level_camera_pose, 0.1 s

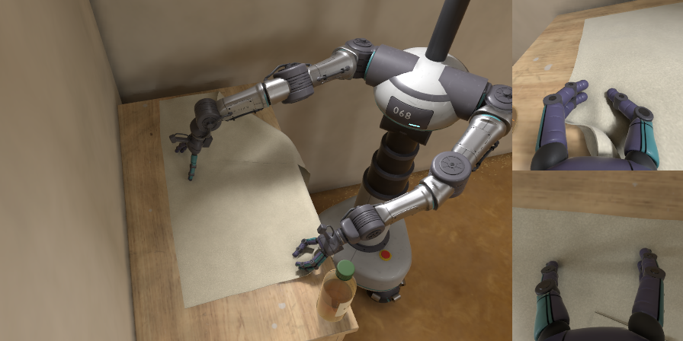R -184 899 737, -41 90 -14, -38 -3 93, 83, tips 0 -50 96, 8 49 97, -8 49 97. L 101 899 457, -85 42 -31, -23 22 95, 20, tips 0 16 96, 8 -15 97, -8 -16 96. Camera 1790, 0 78 62, 100 0 0
R454725434459590486462497593083t500500500i500500500m500500500 L525725364415542469477522595020t500500500i500500500m500500500

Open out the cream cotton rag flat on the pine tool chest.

Rt500501500i500499500m500497501 L525725364415542469477523595019t500499500
